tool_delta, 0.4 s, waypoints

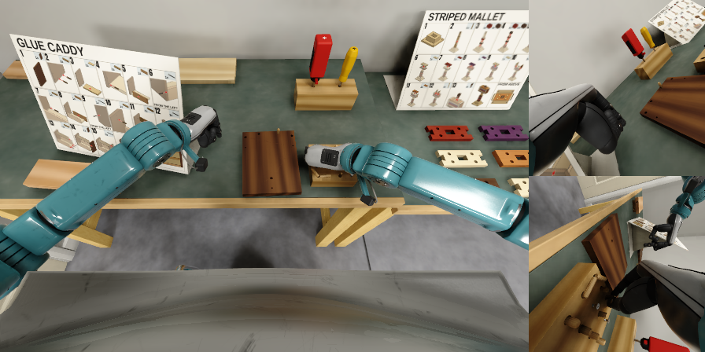R 145 530 349, 11 77 63, -99 0 17, 0, tips 15 41 124, 16 60 125, 6 44 70. L -125 490 388, 19 94 28, -31 33 -89, 0, tips 21 -44 80, 18 -47 124, 6 -43 75. Base. Head 0 62. Camera 1384, 0 88 47, 100 0 0

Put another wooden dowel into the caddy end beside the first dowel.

R489500487500500500501t501503498i500497500m500500499 L500500500t500500500i499499500m500501500 B500500500
